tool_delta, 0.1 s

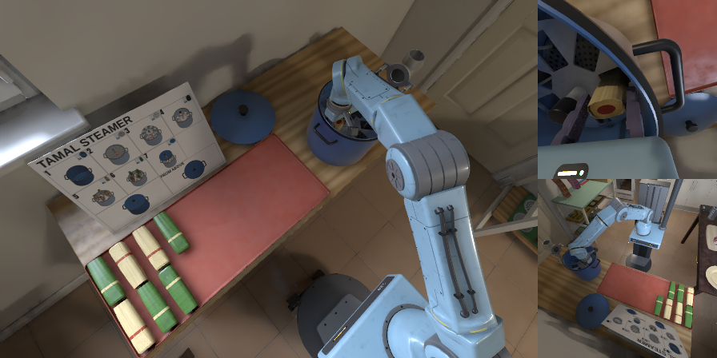R 254 674 451, 6 99 -13, -86 -2 -52, 51. Base. Camera 1655, 8 93 37, 100 -8 0

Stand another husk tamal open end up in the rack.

R503502480500500500500 B500500500
